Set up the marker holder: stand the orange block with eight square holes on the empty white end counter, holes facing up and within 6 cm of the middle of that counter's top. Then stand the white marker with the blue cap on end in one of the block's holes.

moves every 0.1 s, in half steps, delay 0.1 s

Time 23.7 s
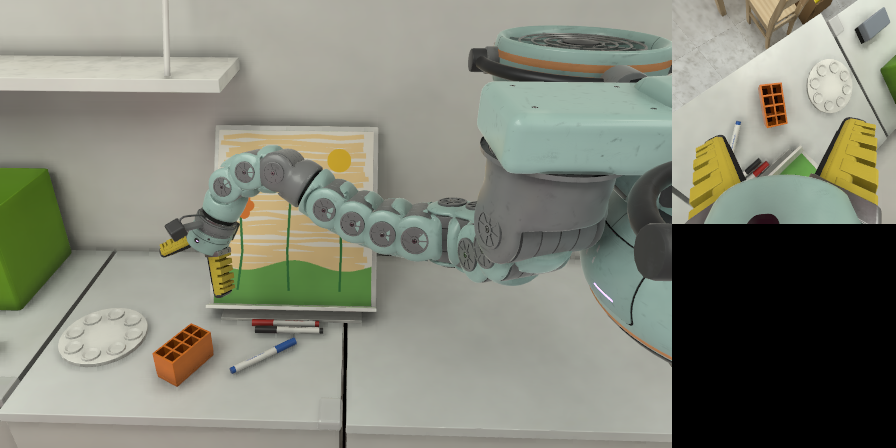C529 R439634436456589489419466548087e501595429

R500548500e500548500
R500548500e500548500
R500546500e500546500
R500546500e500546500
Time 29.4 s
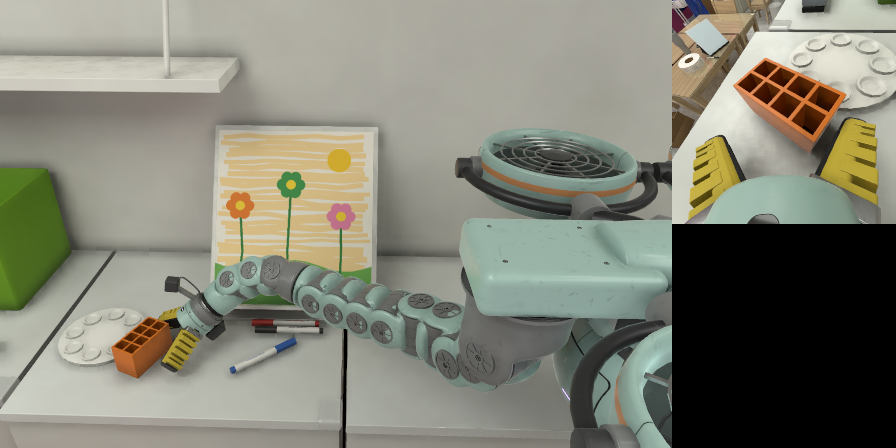C529 R419675439424559473467500594087e497641435

R515504464500498500500
R519504464500496500500
R517502465500494500500
R518504462499492498500
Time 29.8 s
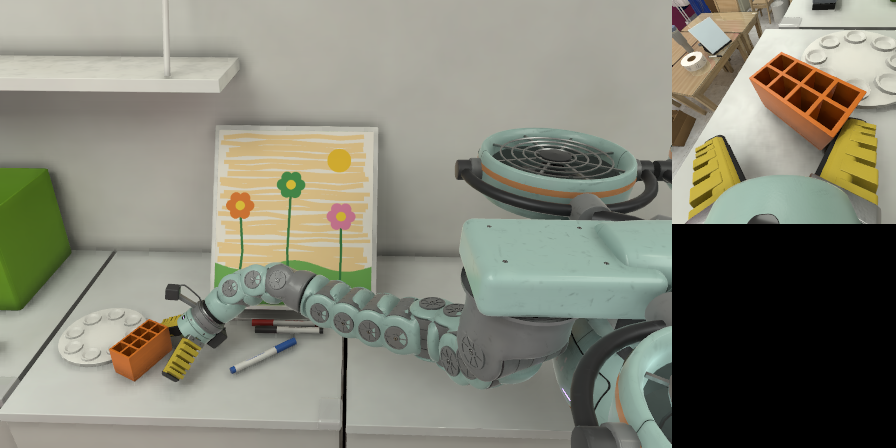C529 R422675432424559473466499594087e501645431

R515502461
R512500461500494500500
R511502459501492497500
R510502465e501512473
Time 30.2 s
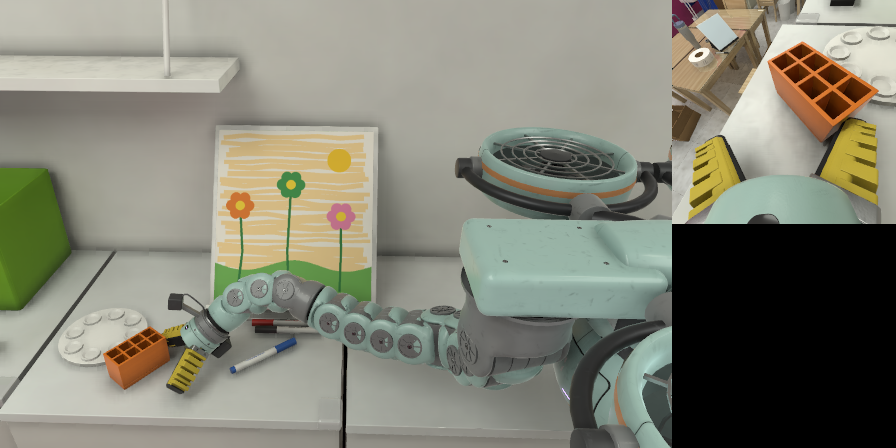C529 R425675424425559469462500592087e503648426

R507502478e499514477
R502502489500498500500
R499502498500498500500
hold
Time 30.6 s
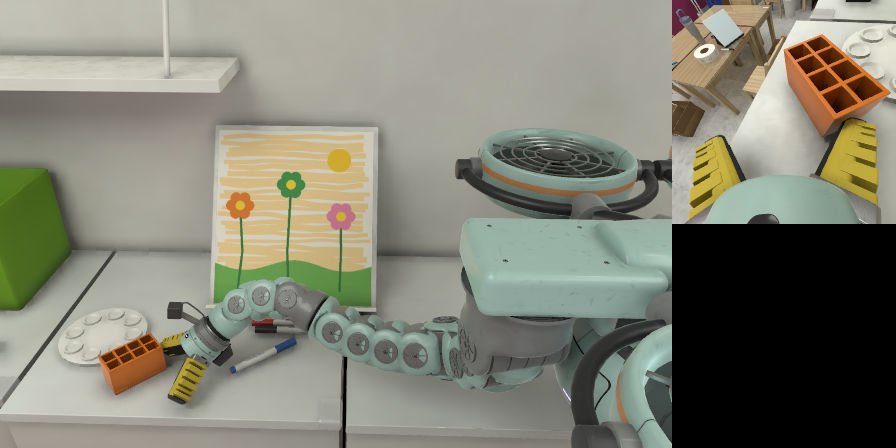C529 R426675420427560468460500592087e503649423

hold
R500498486e494512480
R500498474e490524459
R496500462e486528449
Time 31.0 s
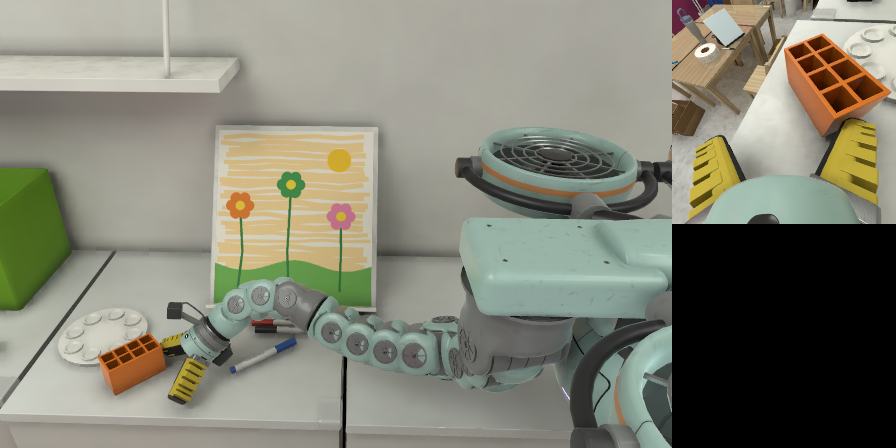C529 R426675419427560468460500591087e502652419

R495502463e485522455
R493504464
R491500472
R497500502
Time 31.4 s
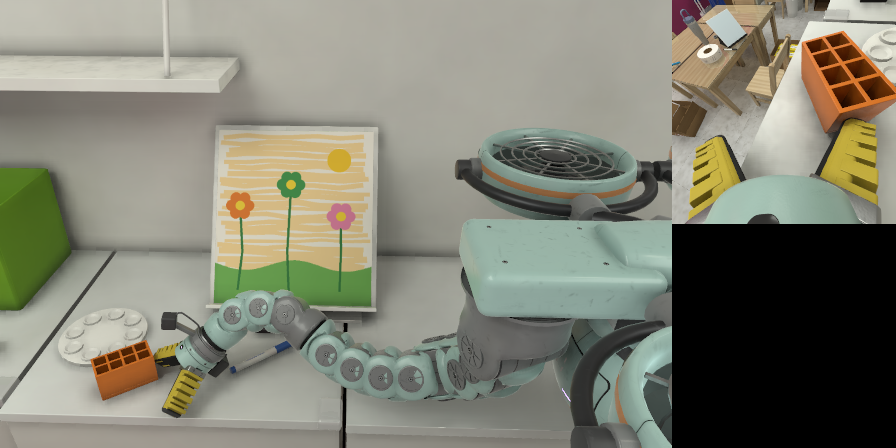C529 R426675412427560468460500592087e500655412

R500496533500502500500
R495494561
R483490569500504500500
R480492568500506500500
